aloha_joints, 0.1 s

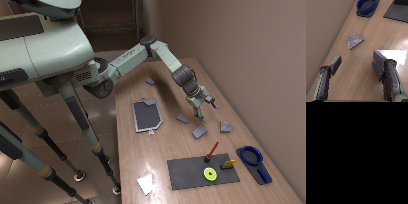R joints -20 100 76 124 109 78 -22, 618 -372 82, 46 -43 -77, -89 -17 -43, 77. Torso joints 618. Base. Camera 131 -626 650, 38 57 -72, 85 -53 2
[-0.344, 1.737, 1.328, 2.157, 1.909, 1.361, -0.376, 0.64, 0.618, 0.000, 0.000, 0.000]

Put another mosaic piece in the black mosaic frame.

[-0.295, 1.745, 1.372, 2.083, 1.960, 1.297, -0.235, 0.64, 0.618, 0.000, 0.000, 0.000]
